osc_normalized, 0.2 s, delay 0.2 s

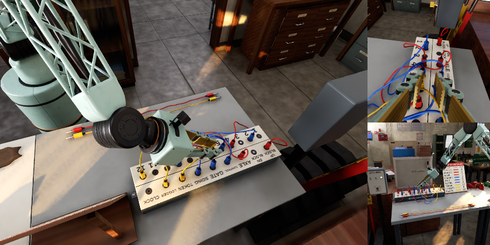R 602 -726 137, 76 -1 -65, -2 -100 -1, 28. Base. Camera 365 -995 700, 26 56 -79, 93 -37 5

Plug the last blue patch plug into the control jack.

[0.000, -0.008, -0.005, 0.000, 0.000, 0.000, 0.78, 0.000, 0.000, 0.000]
